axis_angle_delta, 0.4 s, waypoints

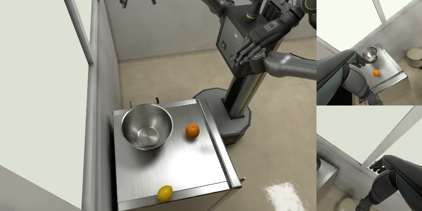R 707 75 520, 0 0 -100, 100 0 0, 114, tips 18 -13 147, 25 124 148, 5 125 149, -15 125 145, -33 123 122. L 298 419 428, 0 0 -100, -100 0 0, 114, tips 18 13 147, 25 -124 148, 5 -124 149, -15 -125 145, -33 -123 122. Camera 779 982 946, -10 -59 -80, -98 18 -1

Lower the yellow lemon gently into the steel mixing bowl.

right position: -0.1 0.0 4.8; rotation: 0.44 -0.88 0.21 0.1
left position: -0.1 0.0 4.7; rotation: 0.39 -0.80 0.44 0.1
